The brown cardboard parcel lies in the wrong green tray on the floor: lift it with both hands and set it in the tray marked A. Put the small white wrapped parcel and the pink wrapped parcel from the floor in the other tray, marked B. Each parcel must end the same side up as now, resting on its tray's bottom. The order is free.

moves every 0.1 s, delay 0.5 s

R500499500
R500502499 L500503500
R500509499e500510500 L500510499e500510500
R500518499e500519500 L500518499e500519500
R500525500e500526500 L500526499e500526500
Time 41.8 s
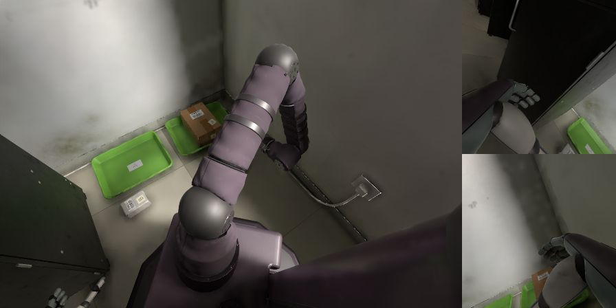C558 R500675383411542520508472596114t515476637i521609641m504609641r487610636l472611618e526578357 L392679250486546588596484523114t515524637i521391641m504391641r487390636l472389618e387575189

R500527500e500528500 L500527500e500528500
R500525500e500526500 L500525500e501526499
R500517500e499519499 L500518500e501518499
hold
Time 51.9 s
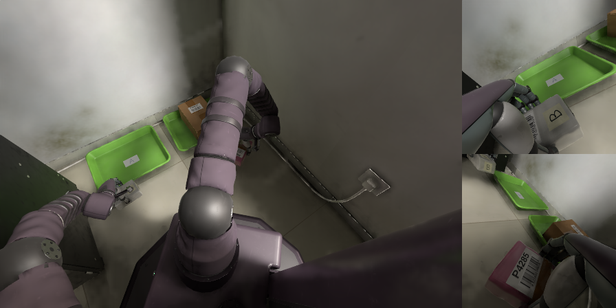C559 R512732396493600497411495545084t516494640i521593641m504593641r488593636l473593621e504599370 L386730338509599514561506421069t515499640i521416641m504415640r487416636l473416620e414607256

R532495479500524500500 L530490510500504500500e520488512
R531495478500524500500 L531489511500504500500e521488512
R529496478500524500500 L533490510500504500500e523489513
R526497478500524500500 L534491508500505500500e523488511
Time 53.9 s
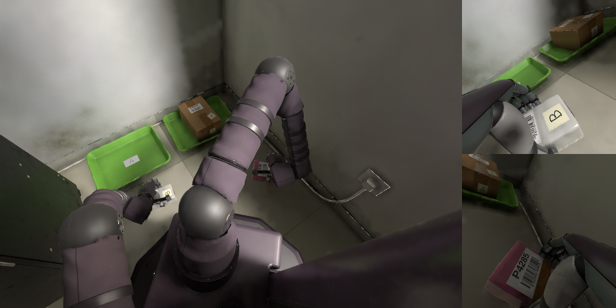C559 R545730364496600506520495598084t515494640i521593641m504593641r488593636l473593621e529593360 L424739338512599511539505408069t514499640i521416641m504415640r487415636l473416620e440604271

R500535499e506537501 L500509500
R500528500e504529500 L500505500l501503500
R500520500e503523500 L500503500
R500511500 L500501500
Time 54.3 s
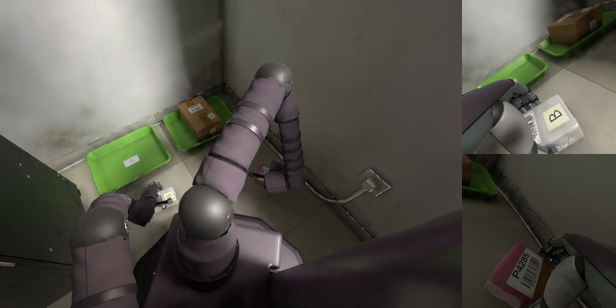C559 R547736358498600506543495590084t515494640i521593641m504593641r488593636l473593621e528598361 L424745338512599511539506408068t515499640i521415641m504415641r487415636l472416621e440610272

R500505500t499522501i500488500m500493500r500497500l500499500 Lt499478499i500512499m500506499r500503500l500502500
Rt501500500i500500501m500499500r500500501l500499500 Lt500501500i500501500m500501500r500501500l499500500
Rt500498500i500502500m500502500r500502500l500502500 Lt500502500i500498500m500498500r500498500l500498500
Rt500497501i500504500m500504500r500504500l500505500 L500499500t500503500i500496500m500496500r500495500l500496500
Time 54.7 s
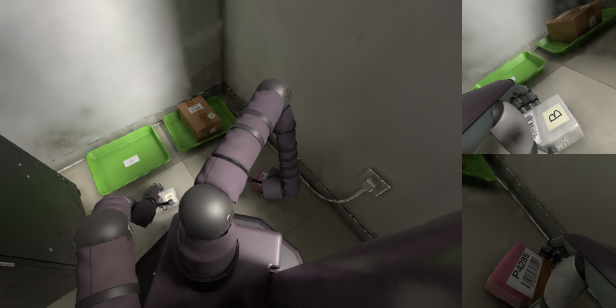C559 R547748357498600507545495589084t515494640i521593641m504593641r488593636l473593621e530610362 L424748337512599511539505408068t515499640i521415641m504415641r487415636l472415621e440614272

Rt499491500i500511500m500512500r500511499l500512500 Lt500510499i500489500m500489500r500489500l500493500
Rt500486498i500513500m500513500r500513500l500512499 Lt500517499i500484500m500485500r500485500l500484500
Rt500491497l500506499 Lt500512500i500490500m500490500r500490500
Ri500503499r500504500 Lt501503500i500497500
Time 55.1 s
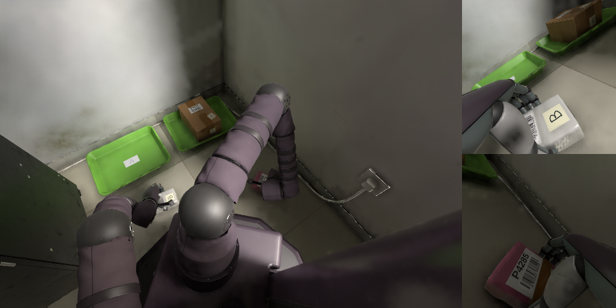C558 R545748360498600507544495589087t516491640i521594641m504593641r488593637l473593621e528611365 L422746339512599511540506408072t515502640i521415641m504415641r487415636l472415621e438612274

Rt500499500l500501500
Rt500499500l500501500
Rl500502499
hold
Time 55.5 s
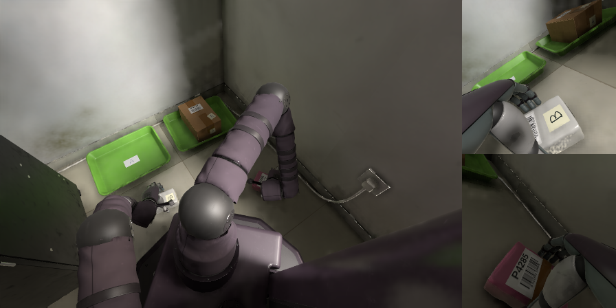C558 R545748360498600507544495589112t515480639i521606641m504606641r487606636l472607620e528611365 L422746340512599511540506408101t514517640i521400641m504401641r487401636l472400621e438612274

hold
hold
hold
hold
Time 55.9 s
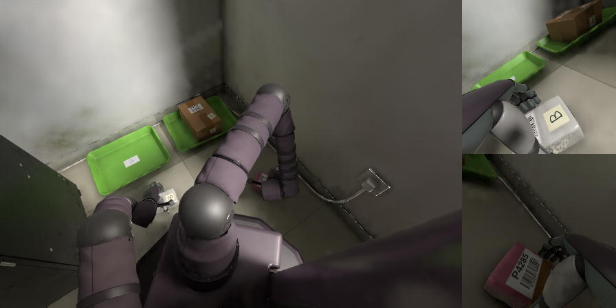C558 R545747360498600507544495589114t515477638i521608640m504608641r487608636l472608620e528611365 L422746340512599511540506408101t515516640i521400641m504400641r487399636l472397621e438612274

R500486499 L499492500
R500472499 L499483499
R499454500e495457498 L498474499
R496446503501498501500e494446495 L498469499
R486451512501493502500e490448495 L496466500500499500500
R475463523502487504500 L493464501
R464480533502481506500 L485469504500497501500e491476493
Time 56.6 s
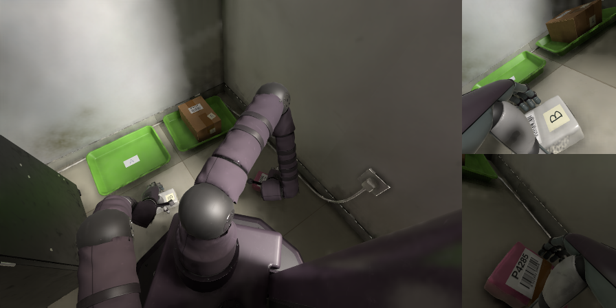C558 R545747360498600506544495589114t515477638i521608640m504608641r487608636l472607620e528610365 L422746339512599511540505408102t515516640i521400641m504400641r487399636l472397621e438611274

R458492539502478507500 L477476508500494502500l500499500e491485494
R454499542502477508500 L470486512500492503500e489497495
R453502543503477508500 L466494515500491504500t500501500i500499500m500499500r500499500l500499500
R452502543503478508500 L463501516499491504500
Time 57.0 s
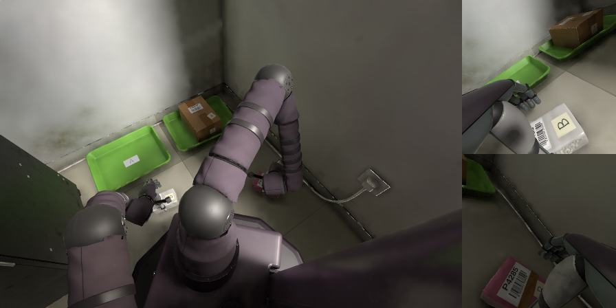C559 R546733358497600507543495590114t515477638i521608640m504608641r487608636l472607620e528597361 L423739337512599511540506408102t515516640i521400641m504400641r487399636l472397621e440605271

R450501544504478509500t500499500r500501500l500504498 L462505518499492504500t500503500i500497500m500497500r500497500l501500501
R448500544504478509500e485506507 L460508518500493504500
R447500544504478509500i500501501m500501500 L461509519500494505500t500504499i500496500m500496500r500495500l500499500
R446500543504478509500i500501500 L465510519500495504500l500496498
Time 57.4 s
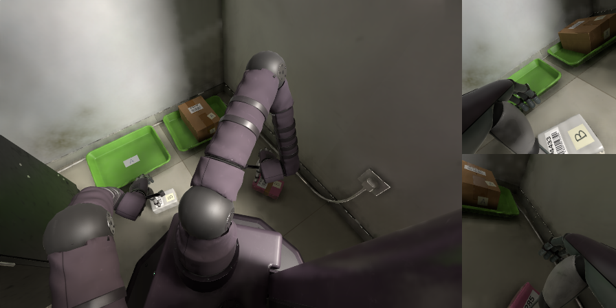C559 R532729371488599508521495598114t515477638i521608640m504608641r487608636l472607620e522590362 L416730340509599512545507411102t515516640i521400641m504400641r487399636l472396621e437599269

R446500543504479509500t500499500i500501500r500501500 L468509518500497504500t500503499i500496500m500496500r500496500l499495497
R449500540503480509500 L472509515500498504500t500502499
R453500537503482509500 L475507513t500503499i500497500m500497500r500497500l500496498
R463500529502486507500 L481506510501499503500
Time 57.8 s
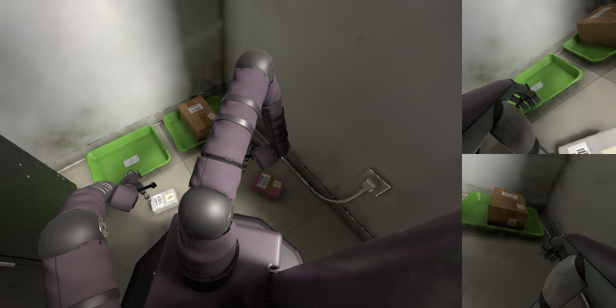C559 R514729386476597507495492600114t515476638i521608640m504608641r487609636l472610619e516592365 L403731346504599512553508415107t515519639i521397641m504397641r487396636l473395621e432605268

R473499521502490505500 L484504508
R485498512 L491502505
hold
R498499502501499501500
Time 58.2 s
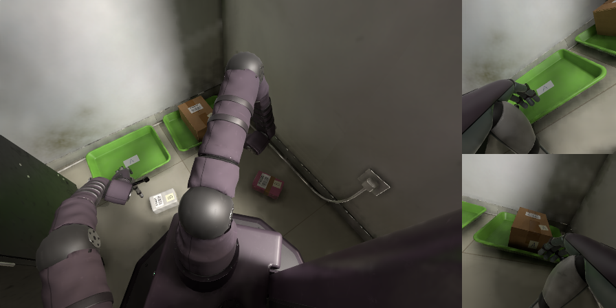C559 R496730400465593503471486595114t515476638i521609641m504609641r487610636l472611618e510595368 L391735352499599511556510418114t515523638i521392641m504393641r487392636l472394621e424617264

hold
hold
R500499499500500500500
hold
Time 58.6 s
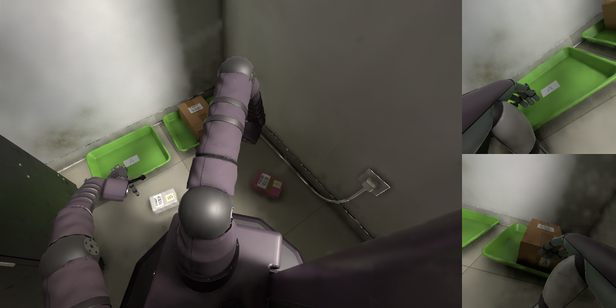C559 R485730408458591500459482589114t515475637i521609641m504609641r487610636l472611618e506600369 L385737355497599511557511418114t515525637i521391641m504391641r487390636l472389618e420626260

L500499500
hold
Rt503502501i500502500m500501500
Rt526517504i501513496m500508500r500502499
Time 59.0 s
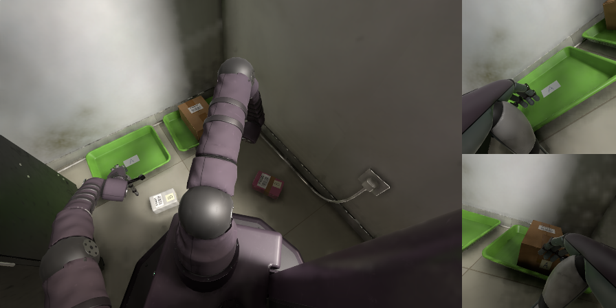C559 R484730409458591500458481589114t515475637i521609641m504609641r487610636l472611618e506600370 L385737355496599512557512418114t515525637i521391641m504391641r487390636l472389618e420626260

Rt560553496i502524490m500528497r499512497l498504497
Rt566588473i504536479m500537492r497527492l495510493
Rt531605451i504533477m500539485r496534488l491518487
Rt484588452i503520484m500530482r496531483l489523479
Ri502510490m500519485r498518487l492516484
Rt486515491i501503497m500508492l495511488
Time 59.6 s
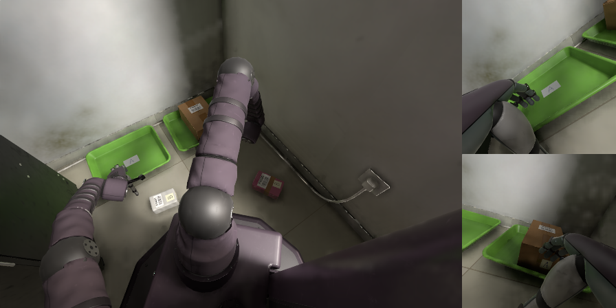C559 R484730409458591500458481589114t534487641i522619638m504615641r487612636l472611618e506600370 L385737355496599512557512418114t515525637i521391641m504391641r487390636l472389618e420626260

Rt497498505i501494507m500480515r500495504l498505494
Rt492490513i502479519m501412526r502452524l501483513
Rt482483518i503472522m501370482r507390503l509427520
Rt473479514i502473517m501401433r508387445l517398482
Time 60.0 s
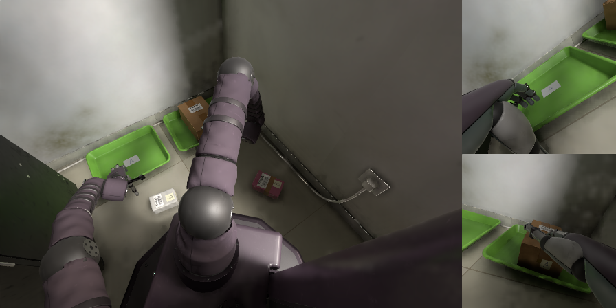C559 R484730409458591500458481589037t575609587i526656613m504665622r483653619l461630603e506600370 L385737355496599512557512418114t515525637i521391641m504391641r487390636l472389618e420626260

Rt478486508i501482510m500460429r506435426l516427441
Rt487493502i500489505m501496466l509474448
Rt496496500m501500490l503500475
Rt500497500r500500495l501502493
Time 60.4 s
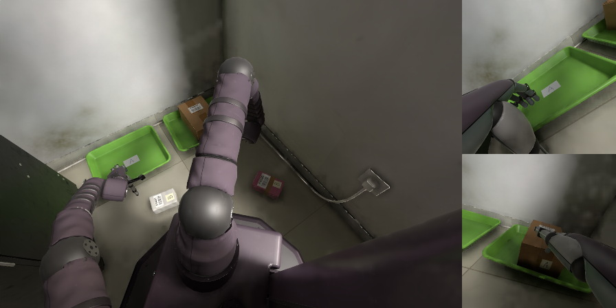C559 R484730409458591500458481589000t560609595i529643626m505601646r484620636l460621611e506600370 L385737355496599512557512418114t515525637i521391641m504391641r487390636l472389618e420626260

R500503501m500501498l500501496 L500502499
R499514503r499502496 L500510498
R498526505l500500499 L500518498
R497537506r500501499 L501523497500499500500
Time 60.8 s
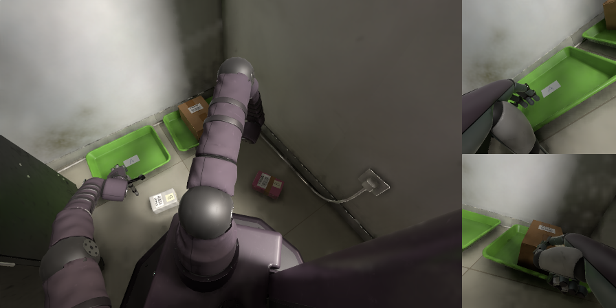C559 R484730409458591500458481589000t534591606i530619640m506531569r492528566l478529562e506600370 L385737355496599512557512418114t515525637i521391641m504391641r487390636l472389618e420626260

R497541506500499500500 L500523498
R497541506 L500522498
R497537505 L500520498
R498530503 L500518499
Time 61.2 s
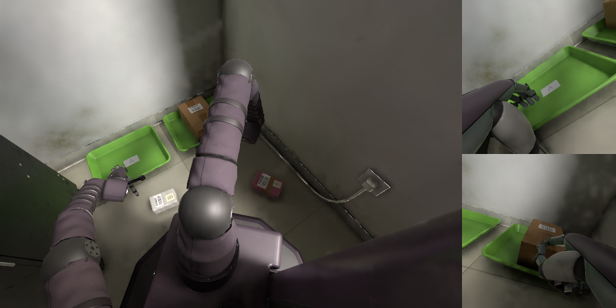C559 R484732409458591500458481589000t535589606i530618640m506532567r491529561l479530557e506602370 L385739355496599512557512418114t515525637i521391641m504391641r487390636l472389618e420628260

R499524501 L501514499
R500517500 L501509498
R501510499 L501503497
R502505496 L502500496
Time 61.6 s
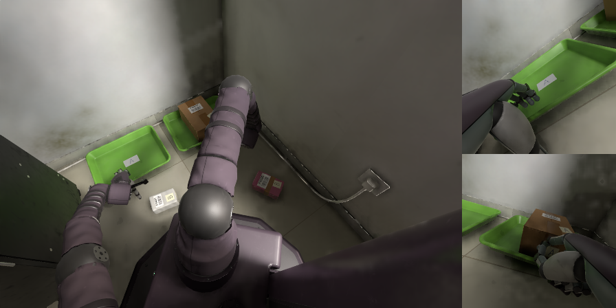C559 R483746412458591499457481589000t535589606i530618640m506532567r491529561l479530556e506615371 L385747354496599511557511419114t515525637i521391641m504391641r487390636l472389618e421637258

R503502489i499498501 L503499496
R505501480 L504499494
R508500470i499494502 L504499492
R511500462i499493503 L504499491
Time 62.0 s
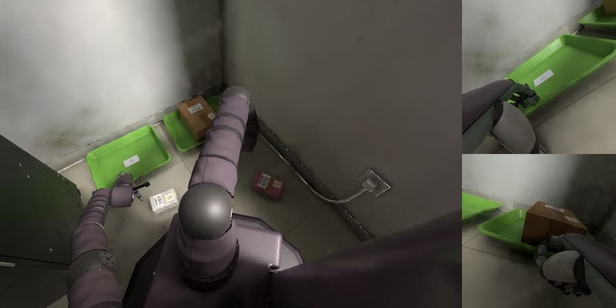C559 R482755412457590499457481588000t535589606i530619640m506532567r491529561l479530556e506625370 L385752353496599512557512419114t515525637i521391641m504391641r487390636l472389618e422645256

R512500456i499492503 L505499489
R512500453i499491503 L505499487
R512500451i499491503 L506499484m501500500
R512500451i499491503 L505499481e522478518
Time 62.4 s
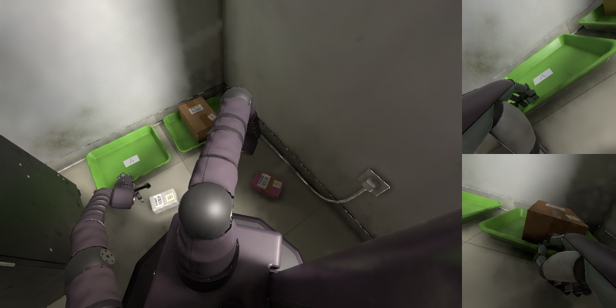C559 R483756409458591499458481589000t535589606i530623638m506532567r491529561l479530556e507626370 L386753352496599512557512419114t515525637i521391641m504391641r487390636l472389618e422642258

R512500451i499492503 L506499478499500500500
R512500452 L505499475
R512500451i499492503 L506498475
R512500451 L506499475
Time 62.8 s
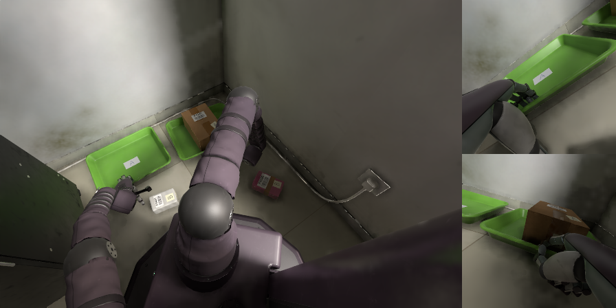C559 R487756395458591500458480589000t535589606i530620639m506532567r491529561l479530556e511624369 L388753348496599512557512419114t515525637i521391641m504390641r487390636l472389618e425636262

R512500451 L506499476
R512501452 L505499479
R511501455 L505499482
R510501462 L504499485
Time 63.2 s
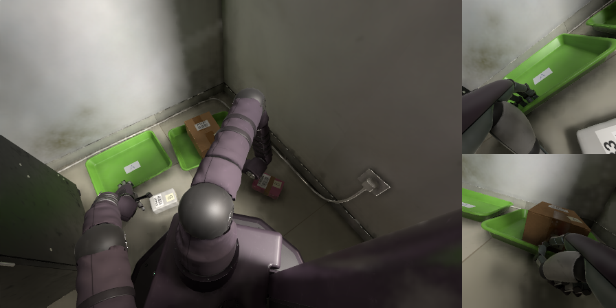C559 R491755379458591500458480589000t535589606i530618640m506532567r491529561l479530556e516624368 L390753341496599511557512419114t515525637i521390641m505390641r487390636l472389618e433628268

R507500472 L503499488
R504500484i499494502 L502499493
Ri499495502
R501500497
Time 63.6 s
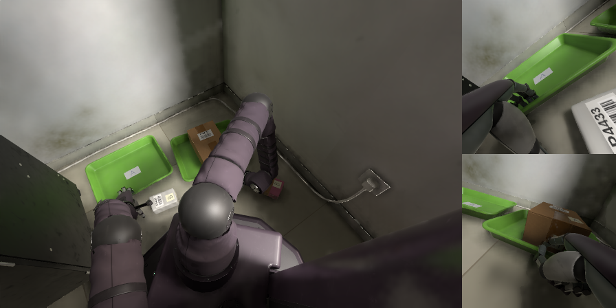C559 R495755363457590500458480589000t535589606i529617640m506532567r491529561l479530556e521626366 L392752333496599511557512419114t515525637i521390641m505390641r487390636l472389618e441624272

hold
hold
R501490498 L500487499
R503479499 L501473499e502474503
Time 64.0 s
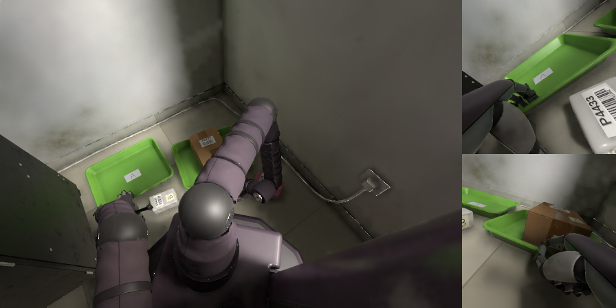C559 R497755355457590500458480589000t535589606i529616641m506532567r491529561l479530556e525629364 L393752330496599511557511419114t515525637i521390641m505390641r487390636l472389618e444623273

R504464499e499483503 L501455499e504457502
R505455500e501458503 L501444497e502445499
R506449502499500501500i501503499 L497435494501501497500e491437492
R508448506498502502500i501505498 L494433490501502494500e474432481
R510455510496504504500i501505498 L489434485502503490500e451432466
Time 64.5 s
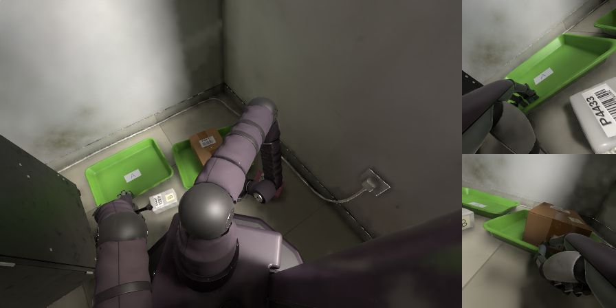C559 R497754354458591499458481589000t535589606i529616641m506532567r491529561l479530556e525629364 L393750329496599511557511419114t515525637i521391641m505390641r487390636l472389618e445622273

R512462515494506506500 L486436482503504486500e438436453
R514473520492508508500 L491440486504503483500
R516481524491510510500 L500447494505500480500
R516488527490512511500 L516461507505496479500
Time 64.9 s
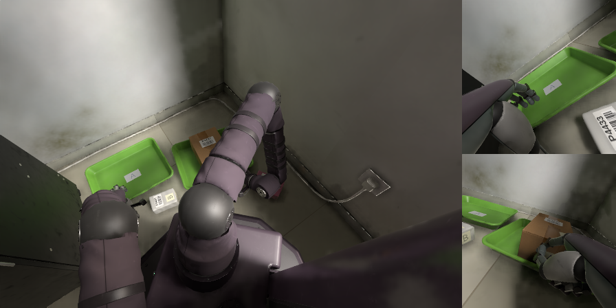C559 R499739354457590499458481589000t535589606i529614642m506532567r491529561l479530556e525616365 L392731328497599512557512419114t515525637i521391641m505390641r487390636l472389618e446606273

R516491528489512511500 L531476517505492479500
R515493528489512511500 L544490526505489480500
R515493527489512511500 L551497531505487480500
R514492526489512512500 L553500533505487480500
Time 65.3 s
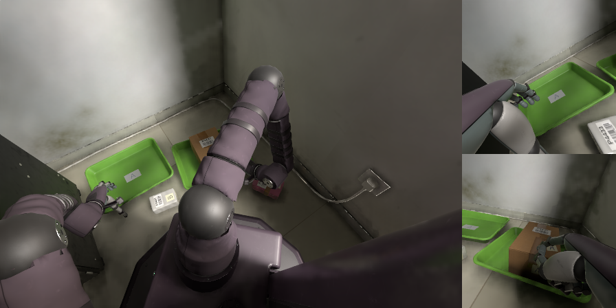C559 R503727360451587496466485593000t535589606i530617640m506532567r491529561l479530556e525602364 L390711324514598516555506417114t515525637i521391641m505390641r487390636l472389618e429584261

R512491525489512512500 L554501534505487480500
R509491523489511512500 L553500534505487481500
R505490521488510512500 L554501533505486481500
R502489519488509512500 L554501533505486481500
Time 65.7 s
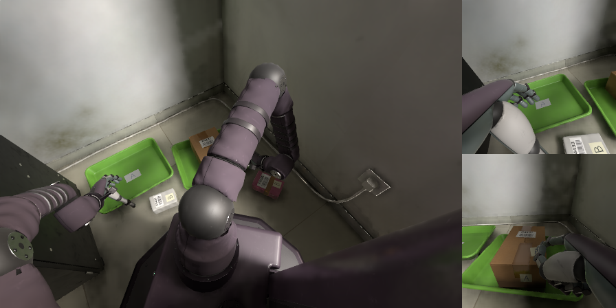C559 R508724369439579493481494598000t535589606i530617640m506532567r491529561l479530556e525600363 L402702330535591524563496423114t515525637i521391641m505390641r487390636l472389618e424577254

R498487517487509512500 L555501533505486481500
R495486515487509512500 L555501533505487481500
R492485512487508513500 L555501533505487481500
R489485510487507513500 L555502533505487481500
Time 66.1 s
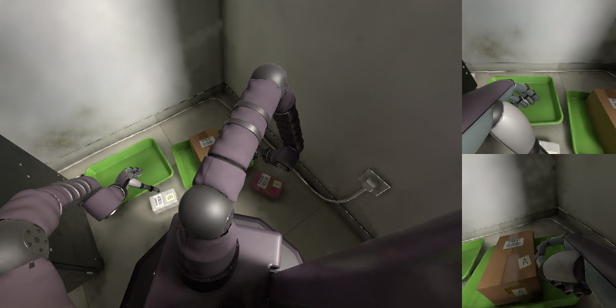C559 R511720377427568492495506600000t535589606i530617640m506532567r491529561l479530556e526600363 L421702342550579536573484433114t515525637i521391641m505390641r487390636l472389618e426580257

R486484509487506513500 L556502533505487480500
R482483506487505513500 L556501534505486480500
R480483504487505513500 L555501533505486481500
R479484502488504512500 L553501531505487482500
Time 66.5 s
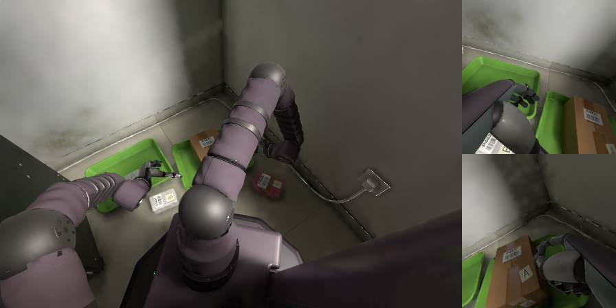C559 R509716383417556491503521598000t535589606i530617640m506532567r491529561l479530556e525599363 L441702354559564548577470444114t515525637i521391641m505390641r487390636l472389618e432584262

R481485501489503511500 L548502528504488484500
R484487500492502508500 L538501522504490487500
R488490499494501506500 L528500516503493491500
R492494499 L515500509502496495500
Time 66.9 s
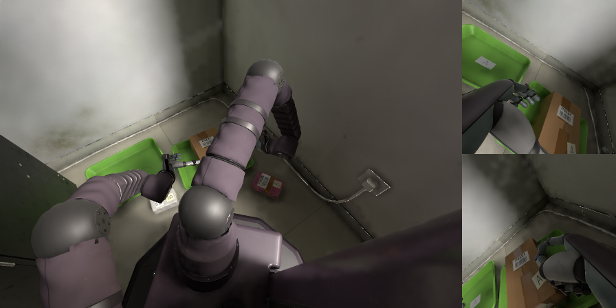C559 R504710386409540490506537593000t535589606i530617640m506532567r491529561l479530556e523597363 L460702367564547561577455454114t515525637i521391641m505390641r487390636l472389618e440591268

L507500504
hold
hold
hold
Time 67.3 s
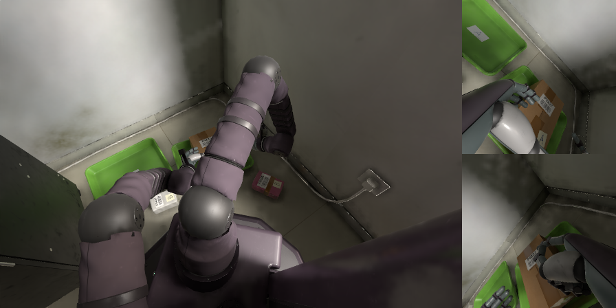C559 R498704386405528489504548587000t535589606i530617640m506532567r491529561l479530556e521595364 L476702376562532571573443462114t515525637i521391641m505390641r487390636l472389618e451597273

hold
Lt513486505i501491497m499496500
Lt552457500i502477491m499485499r500491498l499498499
R500499500 Lt569421480i504466482m500463493r498477494l496492495
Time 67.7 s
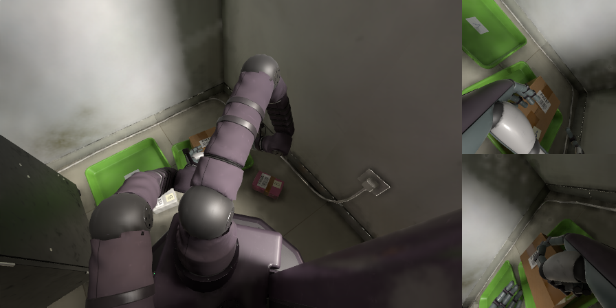C559 R496703386404526488503550586000t535589606i530617640m506532567r491529561l479530556e520594364 L478702378561529573572441463114t515525637i521391641m505390641r487390636l472389618e454599274

Lt547399455i505465476m500455485r497468489l491483487
Lt498405448i503480484m500464482r496466483l490481484
Lt476441465i502489489m500481485r497476484l491483483
Lt477476488i501494494m500491491r498486488l495490489
Lt489494499m500496494r499494494
Lt493497500l499496495
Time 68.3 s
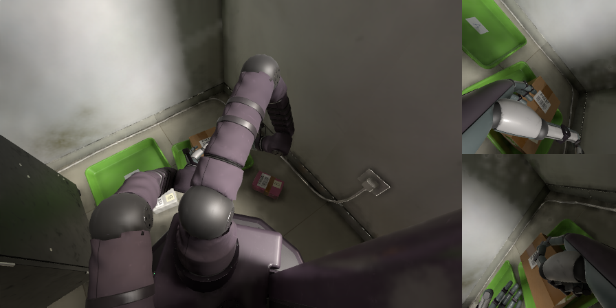C559 R496703386404526488503550586000t535589606i530617640m506532567r491529561l479530556e520594364 L478702378561530573572441463097t570480636i523366631m504369639r486378634l470386617e454599274

Rt505503500i500507497m500497508r500500501
Rt516511496i499517492m499503543r500497523l500498507 Lt498498499
Rt523518489i498531480m499555576r497525567l496503537
Rt519523481i498530477m499629545r492595569l486548562
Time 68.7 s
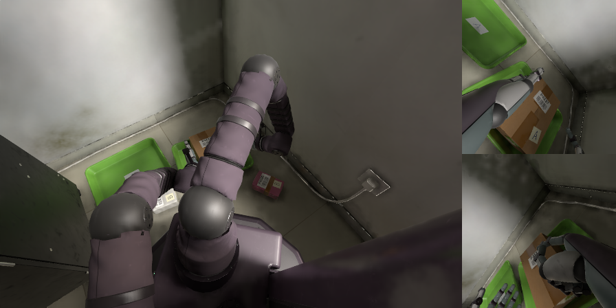C559 R496703386404526488503550586000t535589606i530617640m506532567r491529561l479530556e520594364 L478702378561530573572441463033t568385584i527342611m504331619r482341614l460368601e454599274

Rt511519478i498519484m499623504r491632517l479599534
Rt500512487i499508492m499568476l484596496
Rt498505495i500504495l495552477
Rt499501499m500510490r499508492
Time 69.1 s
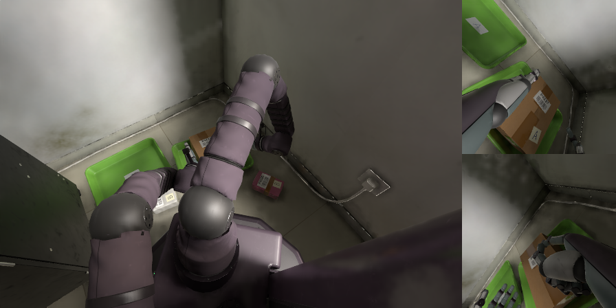C559 R496703386404526488503550586000t542593606i529626637m505527584r492527568l479530558e520594364 L478702378561530573572441463032t562382583i527341610m504330616r482338611l459366599e454599274

R500501500t500500501r500503497l501504496 L500501500
R497511501500501500500t500500501 L498511502
R494524502 L497524504501501500500
R490536503499502500500 L495538505e489544503
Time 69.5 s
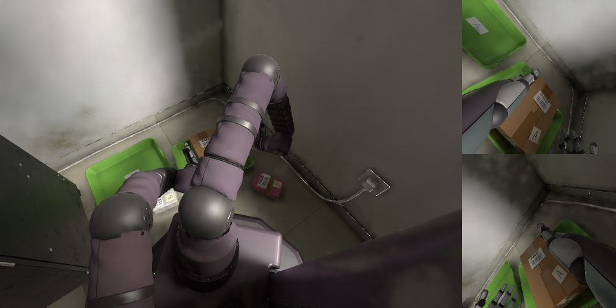C559 R496703386404526488503550586026t563618583i527657614m504661627r482652619l458621609e520594364 L478702378561530573572441463031t561382583i527341610m504330616r482338611l459366599e454599274

R488543504499502500500t496501500 L495544507502502501500e489554502
R486543503499503500500t500500499 L497545508e493556500
R484539501t501500500 L500541509501502501500e501551498
R482526497500502499500 L507528509e506539499
